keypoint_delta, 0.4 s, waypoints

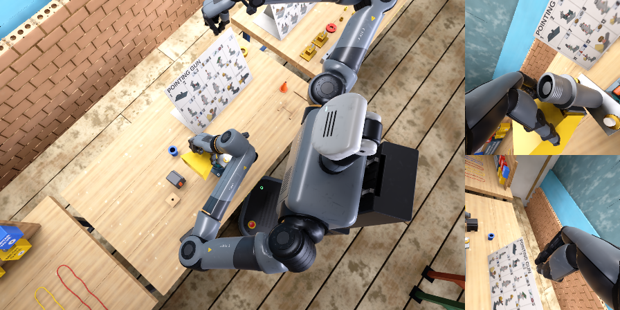R -52 776 666, 1 100 0, -100 1 -7, 0, tips 14 39 122, 24 48 124, 6 44 69, -13 41 61. L -112 1032 323, -24 93 -29, 75 -1 -66, 71, tips 16 7 124, 26 -78 125, 6 -83 125, -14 -43 56. Base. Camera 1302, 0 96 29, 100 0 0

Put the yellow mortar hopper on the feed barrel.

R499500500506500499497501499t502503499i500503500m500500501r500500500 L500502500488500509511500489t501484503i499509498m500509498r500500500 B500500500
